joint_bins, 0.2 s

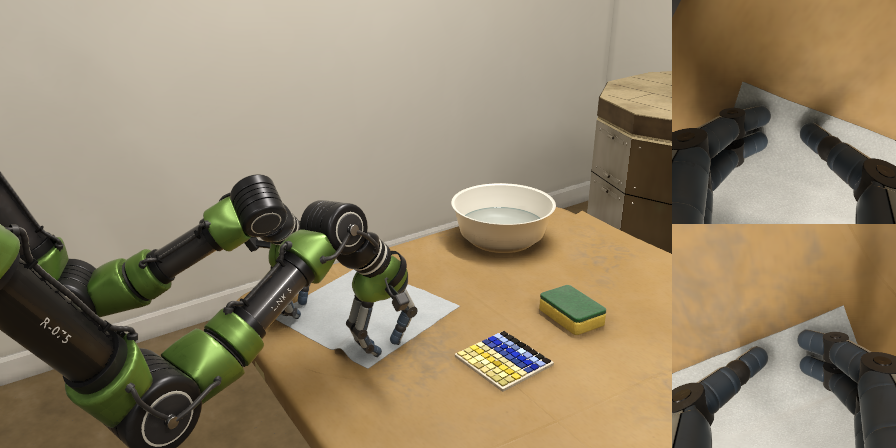R joints -18 20 94 -13 -75 -162, 623 -69 17, 1 0 -100, -100 2 -1, 24, tips 0 -22 145, 12 19 147, -12 20 147. L joints -20 12 106 -33 -91 -133, 549 112 17, 2 1 -100, 81 58 2, 24, tips 0 21 146, 12 -19 146, -12 -20 146. Torso joints 472. Camera 178 -860 656, 39 82 -43, 89 -46 -7

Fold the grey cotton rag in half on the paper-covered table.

128 128 128 128 128 128 56 128 128 128 128 128 128 128 129 128 128 128 128 128 128 128 57 128 128 128 128 127 128 128 127 128 128
